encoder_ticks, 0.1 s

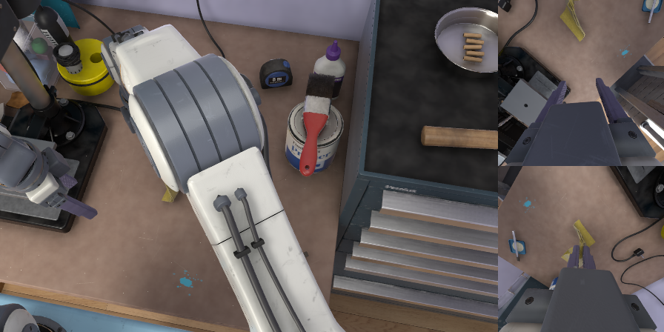R joints -39 48 85 1 47 -92, 670 137 175, -1 1 -100, 75 66 0, 7. L joints 22 18 147 48 15 -111, 547 244 188, 16 -15 -98, -67 -74 0, 59. Torso joints 755. Camera 294 -100 924, 44 10 -89, 19 -98 -1
1600,2593,3012,2055,2588,1000,7,2304,2251,3716,2598,2220,781,59,755

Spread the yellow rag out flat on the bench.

1607,2590,3071,2048,2534,984,5,2304,2251,3716,2598,2220,781,59,755
